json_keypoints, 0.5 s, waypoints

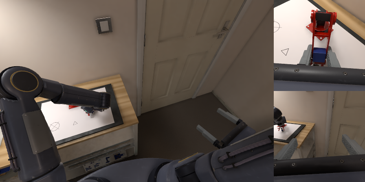R 231 -336 273, 90 39 -19, 41 -91 8, 110. L 528 211 83, 46 58 -67, 79 -62 1, 32. Base. Camera 47 -14 739, 62 -11 -77, -17 -98 0
{"right": {"points": [122.5, -382.8, 296.2, 204.2, -277.3, 267.8, 257.3, -395.4, 278.8]}, "left": {"points": [472.7, 140.7, 162.7, 548.7, 194.7, 82.7, 507.8, 226.7, 82.4]}, "base": [0.0, 0.0, 0.000]}

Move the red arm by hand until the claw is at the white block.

{"right": {"points": [122.4, -382.8, 296.2, 204.1, -277.3, 267.8, 257.2, -395.5, 278.9]}, "left": {"points": [472.8, 141.3, 162.6, 565.3, 181.8, 82.4, 491.4, 240.3, 82.1]}}
